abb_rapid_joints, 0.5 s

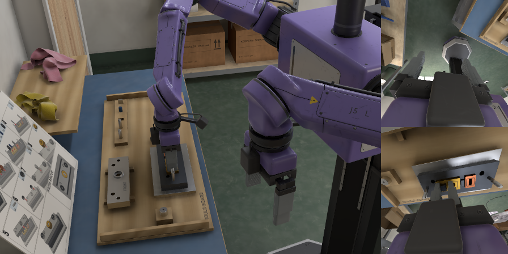R joints 123 26 44 108 -49 -65 93, 462 -115 65, 0 0 -100, -22 -98 0, 19. L joints 154 66 46 120 -24 -116 84, 401 286 268, 0 0 -100, 0 -100 0, 94. Torso joints 731. Base. Camera 707 806 837, -26 -78 -57, -94 35 -5
T_ROB_R: MoveAbsJ [122.6,25.8,44.3,107.9,-49.0,-65.1,93.0], vmax, fine, tool0;
T_ROB_R: g_MoveTo 19.4;
T_ROB_L: MoveAbsJ [154.0,66.5,46.2,119.9,-24.3,-115.6,83.6], vmax, fine, tool0;
T_ROB_L: g_MoveTo 94.0;
Set_torso [730.8];
Set_base [0.0,0.0,0.0];

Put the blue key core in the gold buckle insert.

T_ROB_R: MoveAbsJ [130.7,38.9,41.3,110.4,-44.7,-73.9,85.2], vmax, fine, tool0;
T_ROB_L: MoveAbsJ [154.1,66.2,46.3,119.7,-24.0,-115.7,83.6], vmax, fine, tool0;
Set_torso [729.5];
Set_base [0.2,0.0,0.0];
